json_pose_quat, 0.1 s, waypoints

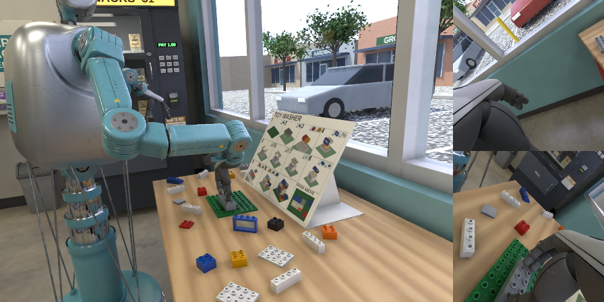R 294 -450 47, 0 -1 -100, 43 90 -1, 49, tips 15 15 124, 21 79 125, 4 79 125. L 396 104 243, 0 0 -100, -100 0 0, 96, tips 15 12 123, 21 -106 124, 4 -106 125. Base. Camera -249 -1079 385, 65 72 -24, 73 -68 -7
{"right": {"position": [0.294, -0.450, 0.047], "rotation": [0.002, 0.222, 0.975, -0.003], "gripper": 0.049, "thumb": [0.015, 0.015, 0.124], "index": [0.021, 0.079, 0.125], "middle": [0.004, 0.079, 0.125]}, "left": {"position": [0.396, 0.104, 0.243], "rotation": [0.000, -0.707, 0.707, 0.000], "gripper": 0.096, "thumb": [0.015, 0.012, 0.123], "index": [0.021, -0.106, 0.124], "middle": [0.004, -0.106, 0.125]}, "base": [0.000, 0.000, 0.000]}

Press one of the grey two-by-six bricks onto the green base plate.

{"right": {"position": [0.292, -0.451, 0.033], "rotation": [0.005, 0.227, 0.974, -0.013], "gripper": 0.050, "index": [0.021, 0.079, 0.126]}, "left": {"position": [0.396, 0.103, 0.243]}, "base": [0.000, 0.000, 0.001]}
